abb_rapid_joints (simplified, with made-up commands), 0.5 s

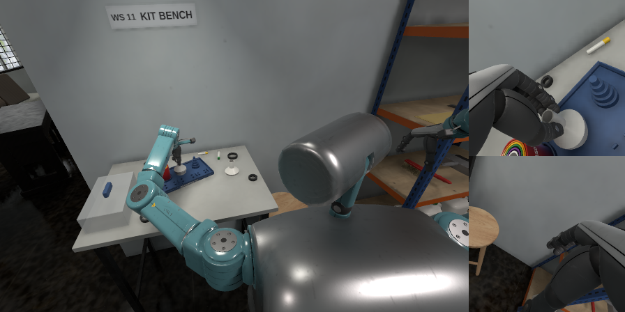R joints 134 89 -62 125 -81 103 -143, 415 -386 223, 0 0 -100, 100 0 0, 96, tips 15 -12 123, 21 106 124, 4 106 125. L joints 103 52 -62 66 58 -74 31, 726 454 78, 4 -2 -100, -94 -34 -3, 13, tips 15 -30 125, 24 -57 126, 6 -59 126. Torso joints 105. Base. Camera -119 222 616, 84 -3 -53, -7 -100 -4
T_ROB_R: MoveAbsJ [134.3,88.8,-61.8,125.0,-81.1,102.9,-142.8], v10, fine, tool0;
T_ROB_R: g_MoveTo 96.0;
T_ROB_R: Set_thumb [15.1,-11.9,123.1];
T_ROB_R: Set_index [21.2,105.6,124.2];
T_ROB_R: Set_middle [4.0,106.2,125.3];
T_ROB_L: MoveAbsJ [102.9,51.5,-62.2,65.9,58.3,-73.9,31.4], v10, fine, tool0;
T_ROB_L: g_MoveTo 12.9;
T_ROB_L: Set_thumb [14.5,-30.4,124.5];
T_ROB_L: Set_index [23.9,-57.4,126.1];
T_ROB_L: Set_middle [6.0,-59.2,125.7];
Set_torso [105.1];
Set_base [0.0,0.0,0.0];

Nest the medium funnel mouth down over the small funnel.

T_ROB_L: MoveAbsJ [102.6,52.4,-64.7,66.6,59.3,-71.7,32.6], v30, fine, tool0;
T_ROB_L: g_MoveTo 0.0;
T_ROB_L: Set_thumb [15.6,-36.5,123.3];
T_ROB_L: Set_index [22.9,-52.8,124.4];
T_ROB_L: Set_middle [5.9,-58.0,124.7];
Set_base [0.1,0.1,0.0];
